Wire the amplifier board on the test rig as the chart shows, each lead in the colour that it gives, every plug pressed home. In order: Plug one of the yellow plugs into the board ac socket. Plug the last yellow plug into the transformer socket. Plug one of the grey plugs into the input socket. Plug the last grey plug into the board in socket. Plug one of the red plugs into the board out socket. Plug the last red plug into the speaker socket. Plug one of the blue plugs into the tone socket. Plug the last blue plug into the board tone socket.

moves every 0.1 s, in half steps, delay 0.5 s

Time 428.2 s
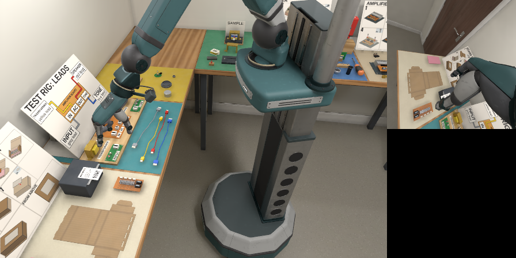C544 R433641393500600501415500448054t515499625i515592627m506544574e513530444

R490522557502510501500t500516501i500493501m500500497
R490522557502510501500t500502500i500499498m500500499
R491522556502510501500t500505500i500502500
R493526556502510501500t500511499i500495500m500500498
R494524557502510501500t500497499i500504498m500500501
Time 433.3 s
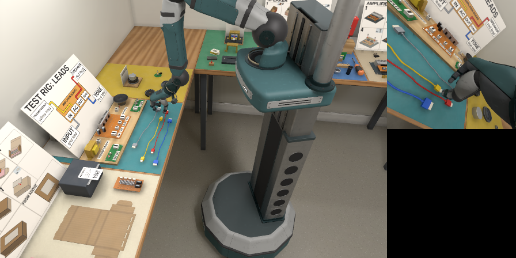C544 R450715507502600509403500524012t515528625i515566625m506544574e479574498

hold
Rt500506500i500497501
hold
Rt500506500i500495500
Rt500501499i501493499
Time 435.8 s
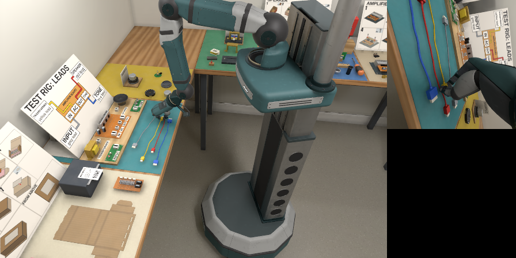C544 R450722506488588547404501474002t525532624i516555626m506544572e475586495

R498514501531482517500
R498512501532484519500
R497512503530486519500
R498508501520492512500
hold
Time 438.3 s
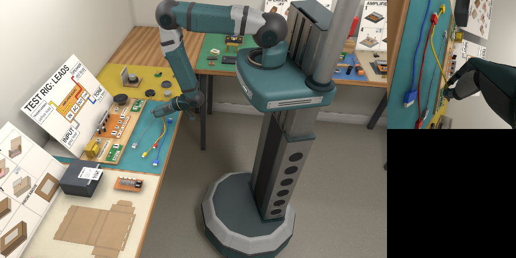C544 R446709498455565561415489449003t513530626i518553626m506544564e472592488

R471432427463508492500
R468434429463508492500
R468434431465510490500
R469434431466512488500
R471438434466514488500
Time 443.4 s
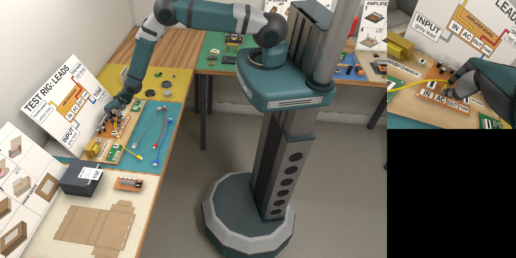C544 R399714487497599485406502534004t514530625i518553626m506545563e472585482

R502494492517476499500t502502499i498507498
R502492492515478500500t501506499i499499498m500498505
R502496494508486500500t500506500i499496499m500498504
Rt500507500i500495500m500500505
Ri500495500
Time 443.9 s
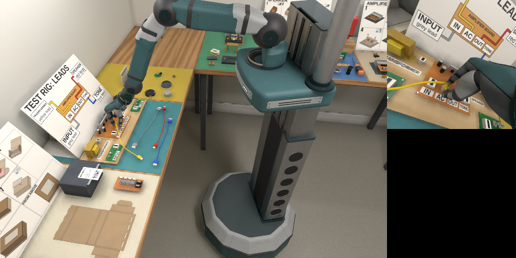C544 R400715487498599487405502531011t513525625i517558627m506544563e472586482

R500502500500500500500t500505500i500494500
R499504502t500505500i500494500
R499506502t500501500i500498500
R501508502t501509497i502491497m500500499
R503512505t501517493i503483492m500500497
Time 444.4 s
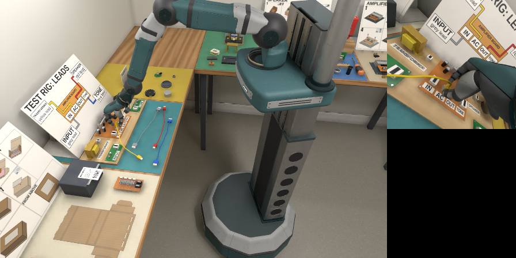C544 R401714486500600497401500516008t515530625i515564626m507542572e472585481

R503516505t502523491i504478490
R503522503t502522491m500500497
R502524501t502522491m500500497
R502524501m500500497
R502520501t502521492m500500497
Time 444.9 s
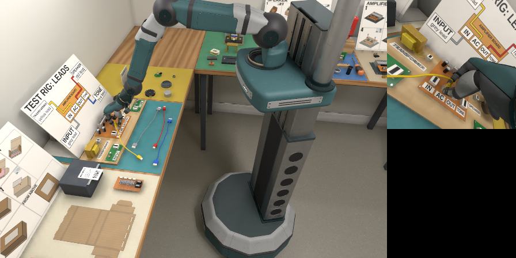C544 R400715486500600497401500516002t515533625i516559626m507543574e472585481

hold
R502510501m500500497
R502504501
R502504501i502478491m500500497
hold
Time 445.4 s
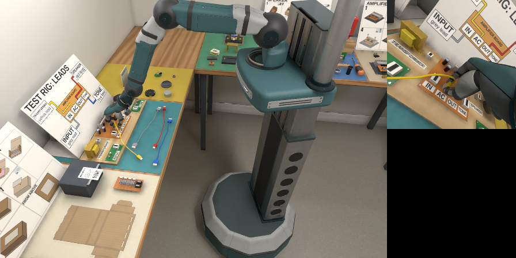C544 R400717487499600497401500517000t515535623i517558625m507543569e471588481

hold
Ri498478490m500501499
Rt500516494i496482492
R501504496t500506498i499494498
R502500499t501499500i505501500m500499501
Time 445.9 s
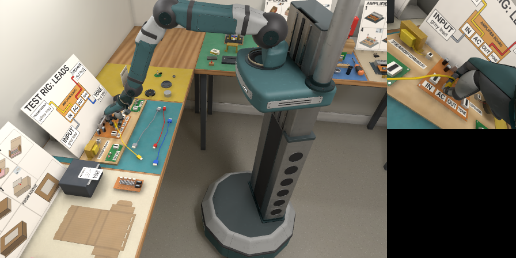C544 R400717487500600497401500517000t516535624i519558625m507543565e472587481

R502490501t502497500i506503500
R500472500t501495500i503504500
R501440504500502500500t500493501i498506500m500500505
R510418509t499496501i496505500m500500506
R537418496506492502500i495503500m500500506
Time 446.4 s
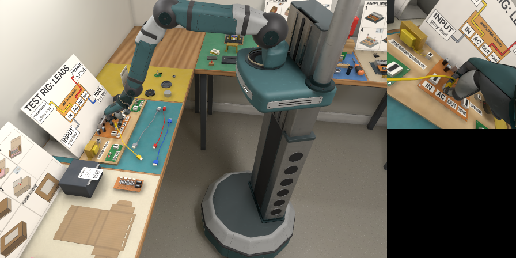C544 R400717487500600497401500517001t515535624i517558625m507544563e472587481

R567436475512482503500m500500505
R585464457516474502500t499500500i497500500m500500504
R585490447518468503500
R571508445520466503500
R552514448519466505500i499500500
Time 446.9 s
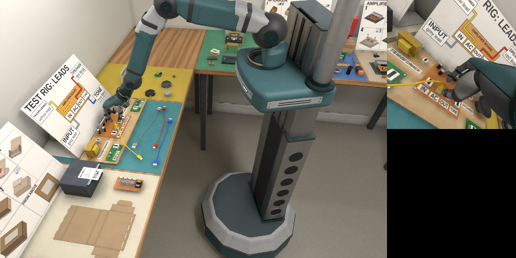C544 R401706488500600497402500518011t516528624i521565626m507543568e474577481

R535516450517468505500
R527516449517468505500m499501501
R520516452519468507500
R515516452519468507500
R509516453519468507500
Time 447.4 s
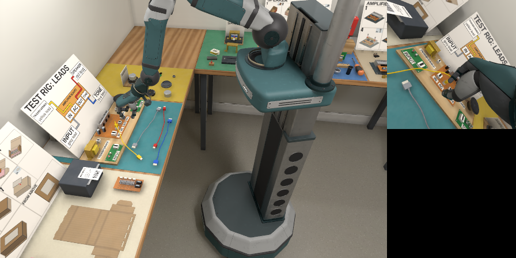C544 R420697478494599511400495493011t515528625i516566626m507543573e479562476

R509518453519468507500
R507518452518468509500
R507520452520468510500
R507520454520468510500
R509520455520470510500
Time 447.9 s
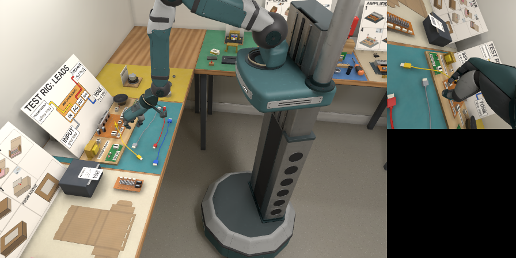C544 R427701466483595525407493463012t515528625i515566626m506544574e477565467

R508518457518470511500
R508518458518474511500
R507512469512480508500
R506508479509486505500
hold
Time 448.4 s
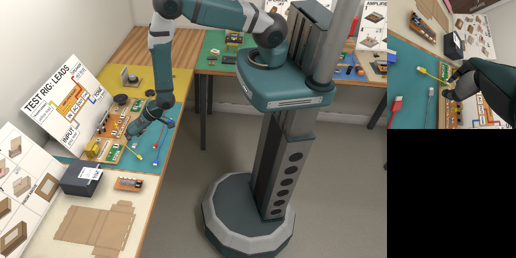C544 R428706455467587535423496437012t515528625i515566626m506544574e475572459

hold
R501500498
hold
R501502498
R505516495500498500500
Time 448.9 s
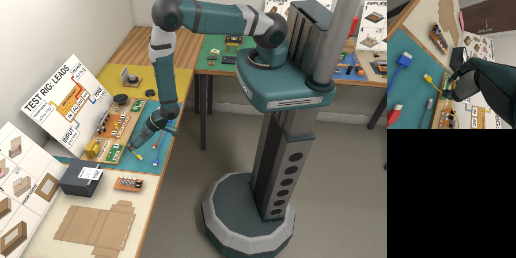C544 R429709446452579538438500421012t515528625i515566626m506544574e475577452

R508530492501496502500
R511544489501496502500
R513550489500496500500
R510544493
R507532498
R502520499
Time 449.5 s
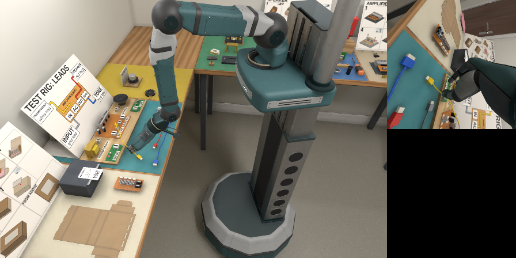C544 R430712445451579538439501420012t515528625i515566626m506544574e475579451

R502512499
R500506500
R500502500
hold
Rt500505500i500493500
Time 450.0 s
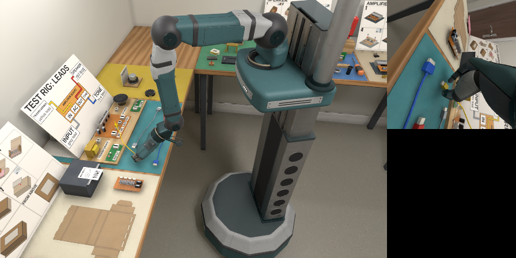C544 R432722443450578537441501419012t515528625i515566626m506544574e473590449

hold
Rt500505500i500493500
Rt500505500i501493500
Rt500505500i501493500
Rt500502499i501496498m500500499
Rm500500498
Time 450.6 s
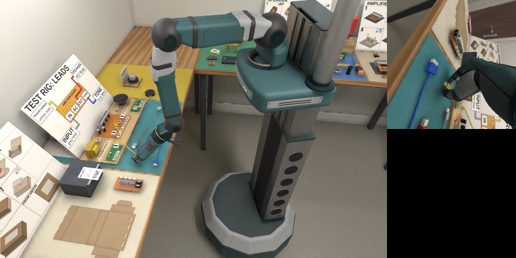C544 R432723443450578537441501419008t515530625i515563626m506544574e473591449

R497496503497504497500
R494490507492510492500i500498499m501500498
R494488507491514487500
R494488507489514487500
R495492511489516489500
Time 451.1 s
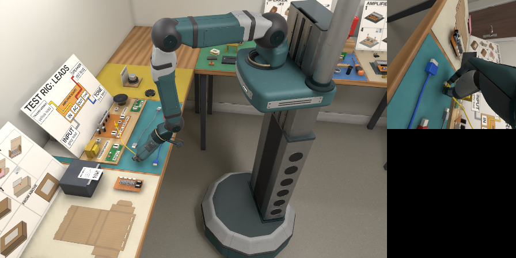C544 R432723443450578537441501419003t515532625i516558626m506544574e473591449

R494494513491516489500
R494496515491516489500
R494498515491516489500t501502500
R494500513490516491500
R495502509490516491500i500499500
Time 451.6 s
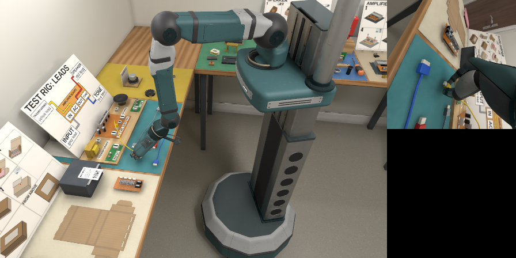C544 R431721444461585535433500426004t515532624i516558625m507544572e473587450

R495504509488516490500
R495504509490518493500t500502499
R498504506490516493500
R499504504490516493500
R498504501490516493500
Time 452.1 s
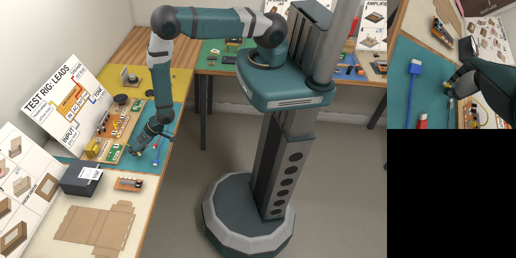C544 R430721448474591532423500436002t515533625i516557625m507544572e473584453

R498504501490516493500
R499504502489516495500
R499500502489516495500
R500498500489516495500
R498500499489516495500
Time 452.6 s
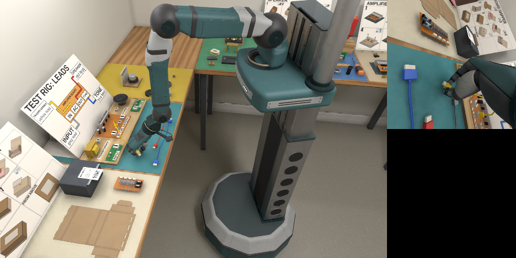C544 R430723449485596525414500448003t515533624i516558626m507544572e473584455

R498500501488516497500
R497500503490516497500
R499500502490516497500
R499500502489516495500
R499500502488516497500
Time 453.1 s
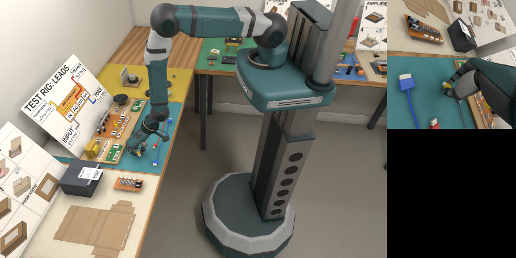C544 R430723449493598517408500462004t515532624i516558626m507544572e472584456

R499500502488516499500
R501500502488516497500
R499498502488516497500
R499498502490516499500
R501500502490516499500
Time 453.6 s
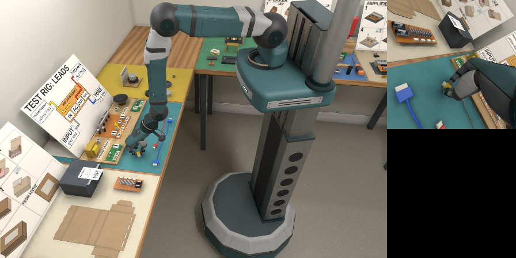C544 R430723449499600507403501476004t515532624i516558626m507544572e472583457

R501500502488516499500
R499500502487516501500
R499500502489516501500
R501500502489516501500
R500500500487516501500
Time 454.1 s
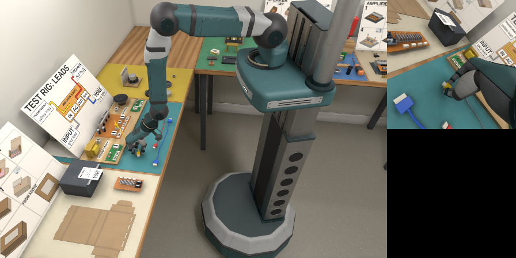C544 R430723449501600497400500491004t515532624i516558626m507544572e472583458

R500502500487518501500
R499502502483522501500
R501500504478528504500
R503502505476530506500
R505504504476530506500
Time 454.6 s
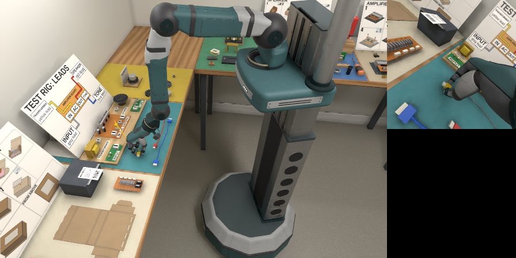C544 R430723449499599486400500506004t515532624i516558626m507544572e472584459

R503504503475528508500
R503502503474526511500t501502500
R504504501473526513500
R504504501473524513500
R504506501473522515500
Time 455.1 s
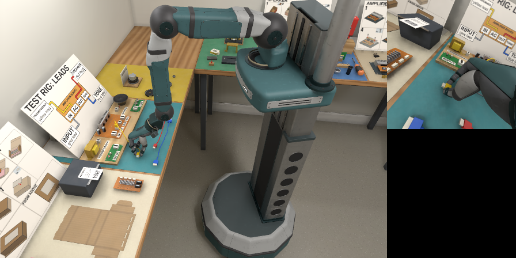C544 R430724448491595469404500529003t515533624i516558626m507544572e471586460

R504506501474522518500
R504508501474520520500
R502508501474518520500
R502508501473516522500
R502508501473514523500
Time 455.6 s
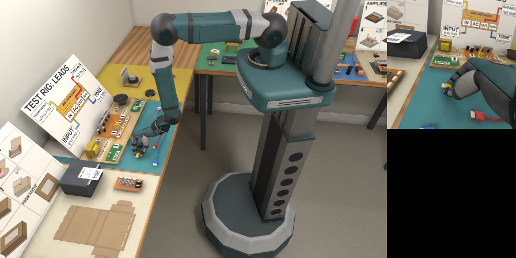C544 R430724448472583452414500551002t516533624i516558626m507544572e471593461

R504510501473512523500
R502510501475510524500t499502499i500497499
R502506501483506516500
hold
hold
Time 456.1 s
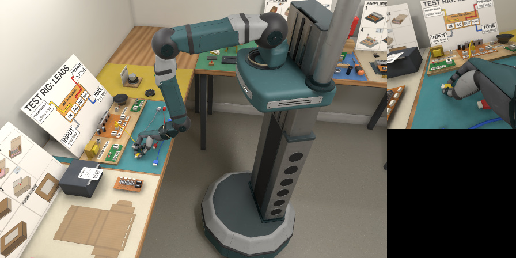C544 R430724448449562440424500565003t516533624i516558626m507544572e471605461

hold
hold
hold
hold
hold
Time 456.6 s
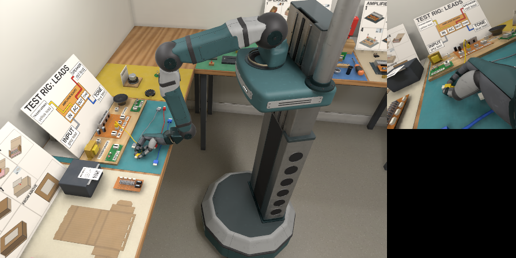C544 R430725448438545436428500569003t516533624i516558626m507544572e472616461

Rt500506499i501493498m500500499
R498496499t500510498i502489497m500500497
R498490501502500499500t500511497i502488496
R493470504507498498500m500500497
R486454506515496498500t501512497i502488496m500500497
R470450517524494494500m500500497
R458456525531494492500
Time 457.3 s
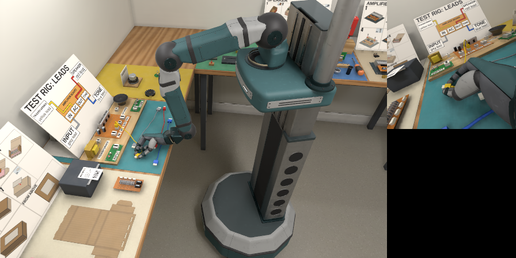C544 R430725448438545436428500569003t516533624i516558626m507544572e472616461

R450460530534492491500m500500497
R448462529534490491500
R446466529534490491500
R446474529534488491500m500501498
R445480526534486491500
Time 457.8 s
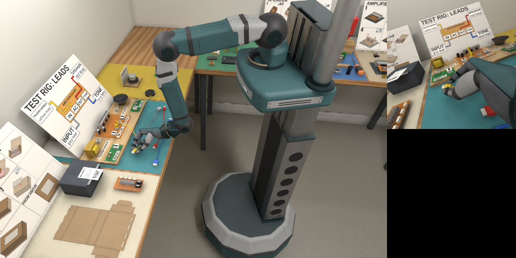C544 R427717450441553439426494567002t515533625i516557626m507544567e470605463

R446484522532486490500
R443488519530484488500
R441490519530484488500
R441492519530482490500
R440494521530482490500
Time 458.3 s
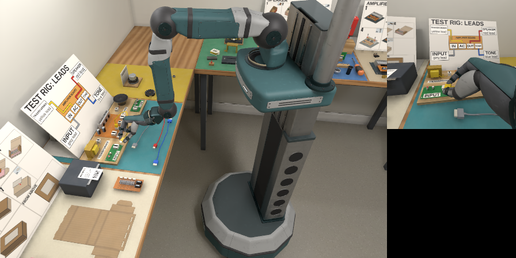C544 R414709458451574455420481557002t515533625i516557626m507545564e471589468

R440498521530482490500
R443504519528482489500
R451516511521484491500
R462526504514488496500
R477524500507494498500
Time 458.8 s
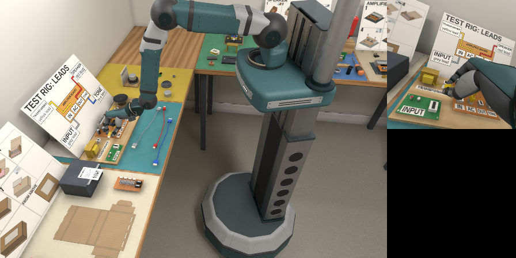C544 R399706464464589472410476538003t515533625i516557626m507545563e471584470

R490516499502498499500
hold
R500502500
hold
hold
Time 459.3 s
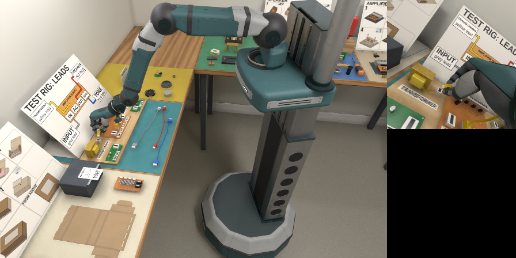C544 R385710468475596488404478519003t515533625i516557626m507545563e471590471

R500500500
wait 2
R501510502494506513500
R504518507490510522500
R505518505491508516500
R502512501
R506510500
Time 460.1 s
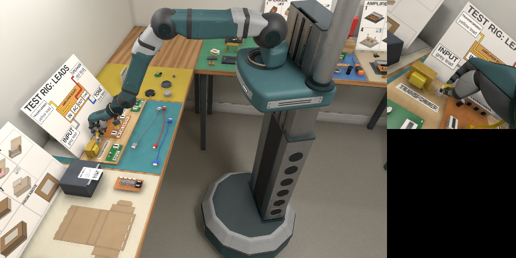C544 R384712468476596489404478517003t515533625i516557626m507545563e470592471

R510506501501500498500
R503502503499500487500
R495502503498500479500
R494504500498500479500
R495504496499500483500
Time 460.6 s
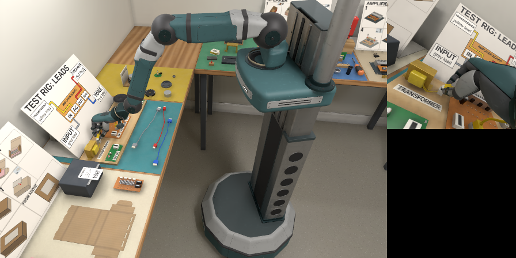C544 R384715468465593485408469523003t515533625i516557626m507545563e470597472

R495502495499500487500
R497500495500498494500
R498500493501498496500
R498500491501498496500
R498500491499498496500
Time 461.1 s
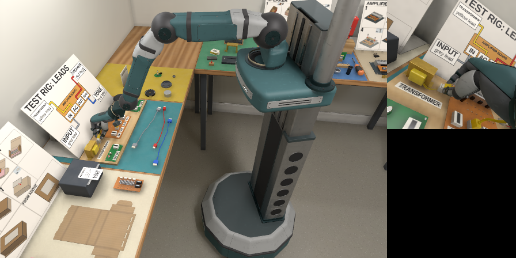C544 R384716469477596484405482524002t516534625i516557626m507545563e470596472

R499500489499498496500
R499500489499498496500
R499502489
R500504494
R501506498
